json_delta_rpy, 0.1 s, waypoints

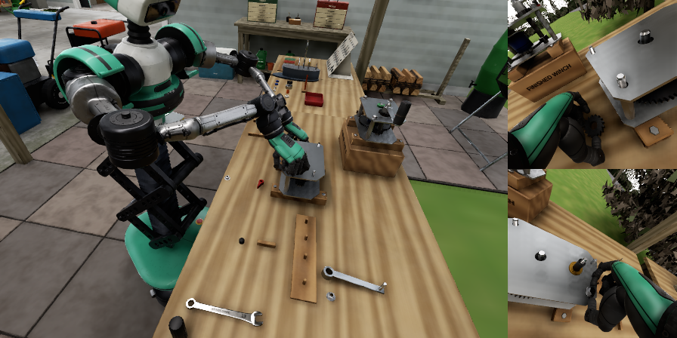R 575 -81 962, 0 0 -100, 99 -13 0, 11, tips 14 30 107, 22 66 109, 6 44 70, -10 42 63, -22 40 57. L 552 167 859, 3 -20 -98, -99 -17 0, 30, tips 16 -15 108, 16 -79 108, 6 -43 75, -10 -40 66, -21 -39 60. Base. Camera 662 -687 1447, -24 74 -62, 93 35 5

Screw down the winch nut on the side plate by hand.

{"right": {"position": {"x": -0.2, "y": -0.5, "z": 1.0}, "rotation": {"roll": 0.1, "pitch": -0.2, "yaw": 0.7}, "grip": 0.06, "thumb": {"thumb_x": -9.0, "thumb_y": 3.0, "thumb_z": 0.0}, "index": {"index_x": 7.6, "index_y": -5.2, "index_z": -0.5}, "middle": {"middle_x": 0.0, "middle_y": 0.0, "middle_z": -0.3}, "ring": {"ring_x": 0.0, "ring_y": 0.0, "ring_z": -0.3}, "little": {"little_x": 0.2, "little_y": 0.0, "little_z": -0.2}}, "left": {"position": {"x": -0.2, "y": 0.0, "z": -0.4}, "thumb": {"thumb_x": 0.0, "thumb_y": 0.2, "thumb_z": 0.1}, "index": {"index_x": -0.1, "index_y": -0.1, "index_z": 0.0}, "middle": {"middle_x": 0.0, "middle_y": 0.0, "middle_z": 0.1}, "ring": {"ring_x": -0.1, "ring_y": 0.2, "ring_z": -0.4}, "little": {"little_x": 0.5, "little_y": -0.3, "little_z": -0.3}}}
